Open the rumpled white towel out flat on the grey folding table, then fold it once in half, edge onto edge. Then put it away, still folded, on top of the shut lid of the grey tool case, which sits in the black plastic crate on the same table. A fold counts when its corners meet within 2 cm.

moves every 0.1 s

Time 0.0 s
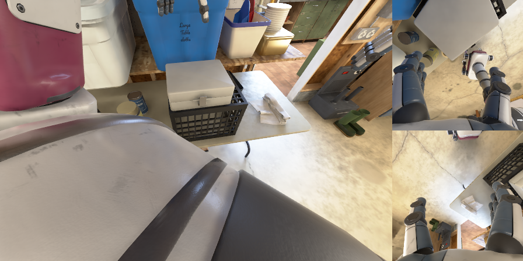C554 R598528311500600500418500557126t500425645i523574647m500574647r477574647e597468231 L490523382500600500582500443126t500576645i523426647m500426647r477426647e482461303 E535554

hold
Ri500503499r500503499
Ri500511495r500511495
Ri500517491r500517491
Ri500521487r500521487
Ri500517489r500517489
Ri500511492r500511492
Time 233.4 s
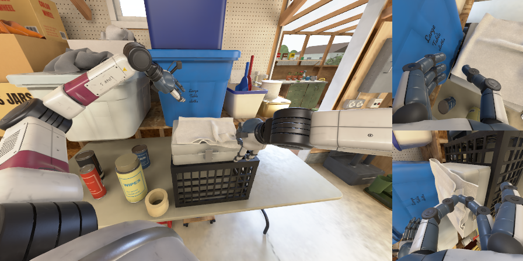C528 R539559357486556582509583445000t500494645i523585642m500507648r477584642e599507252 L482533400549567556540540418031t500518645i523469646m500469647r477469646e396533329 E538528

Rt500501498i500502498m500495497r500503498
Rt500502498i500508495m500494497r500508495
hold
R500500501498501501500t500500499i500507496m500497498r500506496
R500498502497502504500t500492500i500508494m500506499r500507495
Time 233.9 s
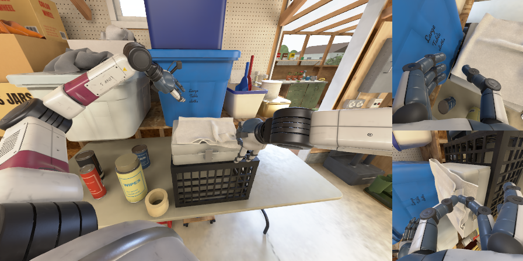C528 R539559357487557581508583444000t500493644i523590639m500507647r477589639e598506252 L482533400549567556540540418031t500518645i523469646m500469647r477469646e396533329 E538528

R499497503496503507500t500483501i500511492m500516500r500509494
R499496505494503509500t500482501i500511492m500517501r500508494
R499495506493504511500t500487501m500513501r500506496
R499494507492505513500m500506500r500505496
R499494507491505514500t500498500r500504497
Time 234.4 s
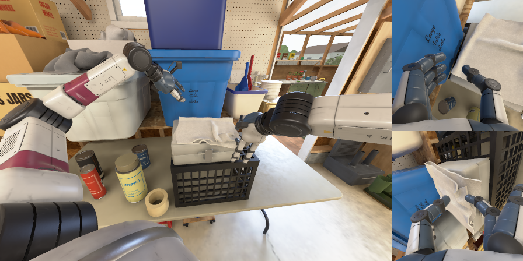C528 R539557359482563576490575435031t500475645i523602630m500523647r477600631e597507253 L482533400549567556540540418031t500518645i523469646m500469647r477469646e396533329 E538528

R499494507490505515500
R499494507490506515500m500499500
R499495507490506515500
R499496507489506514500t500501500
R500498508488505512500
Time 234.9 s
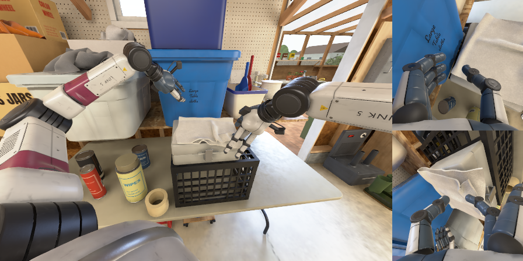C528 R538554363471570565464555425031t500475645i523601630m500523647r477603629e596512257 L482533400549567556540540418031t500518645i523469646m500469647r477469646e396533329 E538528

R499500509487504510500
R499502508486504509500
R498502506486503508500
R499503505488502506500
R499504504490502505500
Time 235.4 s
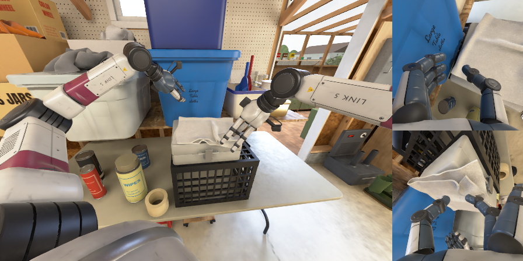C528 R537555366463579549453529417030t500476645i523601630m500523647r477603629e588518264 L482533400549567556540540418031t500518645i523469646m500469647r477469646e396533329 E538528

R499503503493502504500
R500505503496501502500
R500509502
R500512502
R500512501
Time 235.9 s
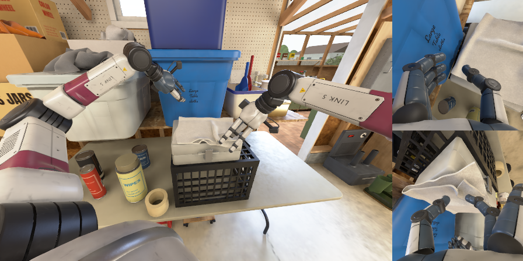C528 R537559367460581543450521416030t500476645i523601630m500523647r477603629e585522267 L482533400549567556540540418031t500518645i523469646m500469647r477469646e396533329 E538528

R500508500
R500504500
hold
hold
Rt500501500m500498500
Rt500505500m500494500
